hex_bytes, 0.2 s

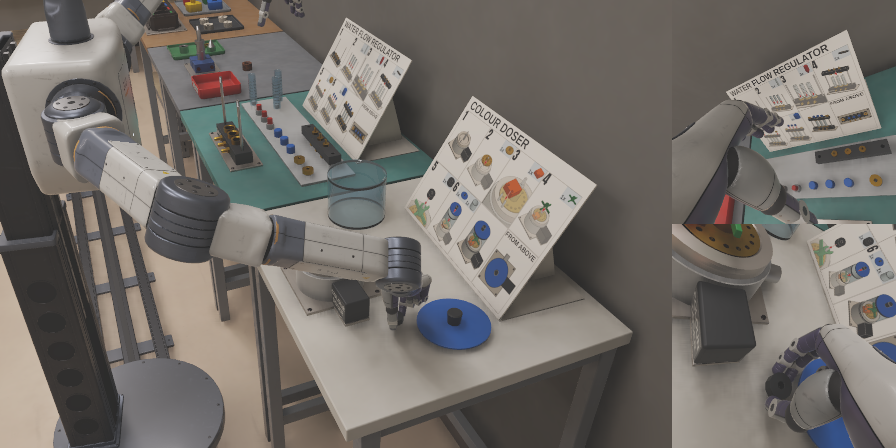R 105 778 875, 0 100 0, 26 0 96, 22, tips 16 28 124, 24 66 126, 6 65 125, -10 40 63, -21 39 57. L -132 425 1542, 0 100 0, -73 0 -68, 96, tips 15 12 123, 21 -106 124, 4 -106 125, -13 -107 122, -28 -104 102. Base. Camera 809, 0 55 83, 100 0 0

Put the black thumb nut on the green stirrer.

80B80E6DC7FD7FA570ECD8028137F98007EF7F98017EC7F78018007E97FC8057E9800800800800800800000800800800800800800800800800800800800800800800800800800
